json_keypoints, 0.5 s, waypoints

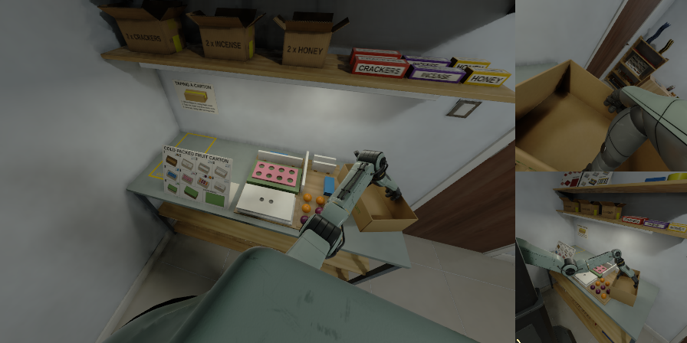R -238 -703 213, 0 0 -100, -92 -39 0, 115, tips 18 -16 144, 27 137 142, 6 129 145, -16 137 139. Base. Head -66 49. Camera 60 -72 882, 27 -60 -75, -91 -41 0
{"arm": {"points": [-238.8, -703.1, 332.9, -176.3, -676.4, 213.1, -300.6, -729.5, 212.7], "thumb": [18.0, -16.2, 144.3], "index": [27.3, 136.7, 142.2], "middle": [6.0, 128.7, 145.1], "ring": [-15.8, 137.2, 138.6]}, "base": [0.0, 0.0, 0.000], "head": [-1.152, 0.851]}

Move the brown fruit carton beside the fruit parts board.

{"arm": {"points": [-238.0, -702.5, 332.9, -175.7, -675.8, 213.0, -299.9, -729.2, 212.8], "thumb": [19.3, -23.7, 140.6], "index": [27.2, 135.7, 142.3], "middle": [5.7, 136.3, 143.4], "ring": [-16.1, 138.0, 138.2]}, "base": [-71.1, 0.0, 0.000]}
